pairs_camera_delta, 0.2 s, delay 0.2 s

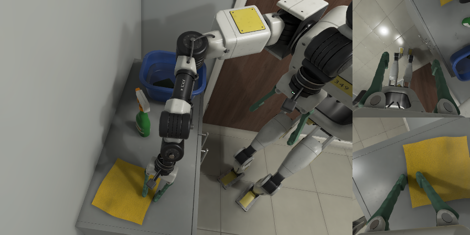R -93 285 820, -33 79 52, -92 -39 1, 28. L 280 16 640, -12 58 80, -62 -68 40, 124. Camera 861, 12 -58 -80

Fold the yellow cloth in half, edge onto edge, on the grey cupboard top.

R: position x=-1 y=+3 z=+5 | L: position x=+0 y=+0 z=+0
